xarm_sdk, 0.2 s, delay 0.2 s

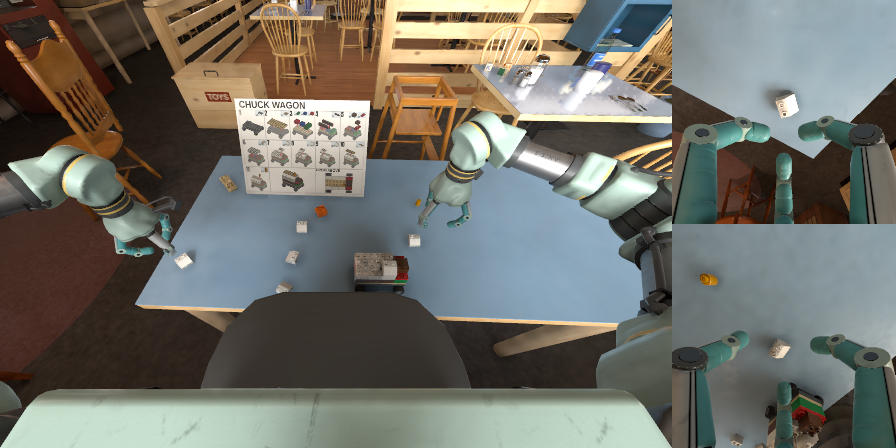R 491 -270 819, 0 0 -100, -100 -4 0, 73, tips 0 -52 147, 36 21 143, -34 20 142. L 408 442 803, 0 0 -100, -48 -87 0, 35, tips 0 26 133, 21 -12 132, -22 -13 133. Base. Head 0 52. Camera 100 1 1291, 62 0 -79, 0 -100 0
right.set_servo_cartesian([491.1, -270.4, 819.3, 179.9, 0.0, -87.7])
right.set_gripper_position(436)
right.move_thumb(0.0, -52.4, 146.6)
right.move_index(35.7, 20.6, 143.0)
right.move_middle(-34.4, 20.1, 141.9)
left.set_servo_cartesian([407.5, 442.0, 803.4, 180.0, 0.0, -29.0])
left.set_gripper_position(207)
left.move_thumb(0.0, 25.6, 132.9)
left.move_index(21.5, -12.5, 132.5)
left.move_middle(-21.9, -12.8, 132.8)
base.move(0.0, 0.0, 0.0)
head.move(0.0, 51.6)

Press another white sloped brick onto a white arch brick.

right.set_servo_cartesian([489.6, -248.8, 797.3, 179.8, -0.2, -108.1])
right.set_gripper_position(230)
right.move_thumb(0.0, -33.9, 135.5)
right.move_index(19.4, 11.4, 132.4)
right.move_middle(-19.3, 11.3, 132.2)
left.set_gripper_position(204)
left.move_index(21.3, -13.0, 132.4)
left.move_middle(-21.9, -12.9, 132.7)
head.move(0.1, 51.6)
